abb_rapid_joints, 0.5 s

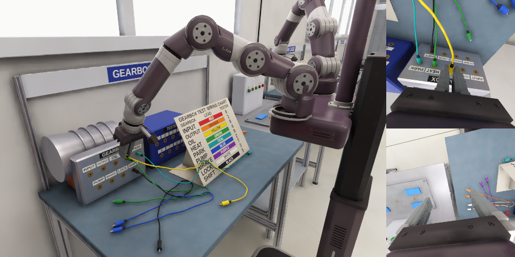R joints 41 18 8 112 0 42 -41, 332 -420 1178, 0 0 -100, 0 100 0, 94. L joints 42 66 -14 91 -136 -24 99, 514 516 1040, 43 1 -90, -1 100 0, 13. Torso joints 877. Base. Camera -156 966 1431, 58 -73 -36, -78 -62 0
T_ROB_R: MoveAbsJ [40.7,17.9,7.8,112.3,0.1,41.8,-40.6], vmax, fine, tool0;
T_ROB_R: g_MoveTo 94.0;
T_ROB_L: MoveAbsJ [42.4,65.6,-13.7,90.7,-135.6,-24.1,99.2], vmax, fine, tool0;
T_ROB_L: g_MoveTo 12.5;
Set_torso [877.1];
Set_base [0.0,0.0,0.0];

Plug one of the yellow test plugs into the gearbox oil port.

T_ROB_L: MoveAbsJ [42.3,65.4,-13.6,91.0,-135.4,-23.9,98.9], vmax, fine, tool0;
T_ROB_L: g_MoveTo 0.5;
